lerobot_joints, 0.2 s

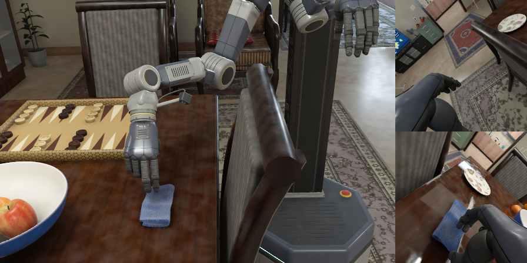R joints 50 41 -15 59 37 -68 -44, 558 -503 783, 6 1 -100, 100 7 6, 43, tips 15 18 124, 23 75 125, 6 76 125, -10 40 66, -21 39 60. L joints -84 72 48 100 -73 -96 -2, 424 -61 1057, 0 0 -100, -100 0 0, 96, tips 15 12 123, 21 -106 124, 4 -106 125, -13 -107 122, -28 -104 102. Torso joints 536. Camera 1323 -343 1316, -88 -6 -47, -4 100 -5
{"right_j1.pos": 49.6, "right_j2.pos": 40.9, "right_j3.pos": -14.7, "right_j4.pos": 58.5, "right_j5.pos": 37.2, "right_j6.pos": -67.8, "right_j7.pos": -44.3, "right_grip.pos": 45, "right_thumb_x.pos": 15.0, "right_thumb_y.pos": 17.8, "right_thumb_z.pos": 124.2, "right_index_x.pos": 23.5, "right_index_y.pos": 75.3, "right_index_z.pos": 125.0, "right_middle_x.pos": 6.4, "right_middle_y.pos": 76.0, "right_middle_z.pos": 125.1, "right_ring_x.pos": -9.7, "right_ring_y.pos": 40.3, "right_ring_z.pos": 66.2, "right_little_x.pos": -21.3, "right_little_y.pos": 39.0, "right_little_z.pos": 59.6, "left_j1.pos": -84.2, "left_j2.pos": 72.2, "left_j3.pos": 47.8, "left_j4.pos": 99.5, "left_j5.pos": -73.2, "left_j6.pos": -96.0, "left_j7.pos": -1.7, "left_grip.pos": 100, "left_thumb_x.pos": 15.1, "left_thumb_y.pos": 12.0, "left_thumb_z.pos": 123.1, "left_index_x.pos": 21.1, "left_index_y.pos": -105.7, "left_index_z.pos": 124.2, "left_middle_x.pos": 4.0, "left_middle_y.pos": -106.2, "left_middle_z.pos": 125.3, "left_ring_x.pos": -12.5, "left_ring_y.pos": -106.9, "left_ring_z.pos": 121.6, "left_little_x.pos": -28.1, "left_little_y.pos": -104.4, "left_little_z.pos": 102.2, "t1.pos": 535.6}

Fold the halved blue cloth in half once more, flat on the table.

{"right_j1.pos": 49.4, "right_j2.pos": 39.7, "right_j3.pos": -14.5, "right_j4.pos": 58.8, "right_j5.pos": 36.7, "right_j6.pos": -66.0, "right_j7.pos": -43.8, "right_grip.pos": 44, "right_thumb_x.pos": 15.0, "right_thumb_y.pos": 18.1, "right_thumb_z.pos": 124.2, "right_index_x.pos": 23.4, "right_index_y.pos": 75.4, "right_index_z.pos": 125.0, "right_middle_x.pos": 6.3, "right_middle_y.pos": 75.3, "right_middle_z.pos": 125.0, "right_ring_x.pos": -9.8, "right_ring_y.pos": 40.5, "right_ring_z.pos": 66.4, "right_little_x.pos": -21.0, "right_little_y.pos": 39.5, "right_little_z.pos": 59.1, "left_j1.pos": -84.3, "left_j2.pos": 72.2, "left_j3.pos": 47.8, "left_j4.pos": 99.6, "left_j5.pos": -73.2, "left_j6.pos": -96.0, "left_j7.pos": -1.7, "left_grip.pos": 100, "left_thumb_x.pos": 15.1, "left_thumb_y.pos": 12.0, "left_thumb_z.pos": 123.1, "left_index_x.pos": 21.1, "left_index_y.pos": -105.7, "left_index_z.pos": 124.2, "left_middle_x.pos": 4.0, "left_middle_y.pos": -106.2, "left_middle_z.pos": 125.3, "left_ring_x.pos": -12.5, "left_ring_y.pos": -106.9, "left_ring_z.pos": 121.6, "left_little_x.pos": -28.1, "left_little_y.pos": -104.4, "left_little_z.pos": 102.2, "t1.pos": 535.6}
